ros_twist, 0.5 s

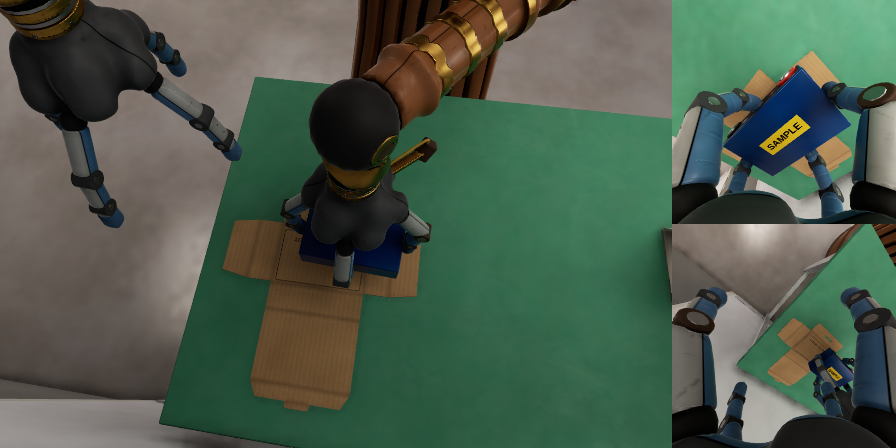R 594 -330 264, 0 0 -100, 0 100 0, 195, tips 0 -110 179, 109 0 179, 0 109 179, -109 0 179. L 611 -66 95, 0 0 -100, 0 100 0, 141, tips 0 80 179, 56 -1 178, 0 -80 179, -54 -1 178. Base. Camera 839 -24 708, -36 -11 -93, -21 98 -3

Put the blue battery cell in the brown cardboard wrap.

right_twist: {linear: {x: 0.000, y: -0.001, z: 0.000}, angular: {x: 0.00, y: 0.00, z: 0.00}}
right_gripper: {position: 0.195}
right_thumb: {thumb_x: 0.000, thumb_y: 0.000, thumb_z: 0.000}
right_index: {index_x: 0.000, index_y: 0.000, index_z: 0.000}
right_middle: {middle_x: 0.000, middle_y: 0.000, middle_z: 0.000}
right_ring: {ring_x: 0.000, ring_y: 0.000, ring_z: 0.000}
left_twist: {linear: {x: 0.000, y: -0.001, z: 0.000}, angular: {x: 0.00, y: 0.00, z: 0.00}}
left_gripper: {position: 0.126}
left_thumb: {thumb_x: 0.000, thumb_y: 0.000, thumb_z: 0.000}
left_index: {index_x: -0.001, index_y: -0.003, index_z: -0.001}
left_middle: {middle_x: 0.000, middle_y: 0.000, middle_z: 0.000}
left_ring: {ring_x: 0.000, ring_y: 0.000, ring_z: 0.000}
cmd_vel: {linear: {x: 0.016, y: -0.151}, angular: {z: 0.097}}
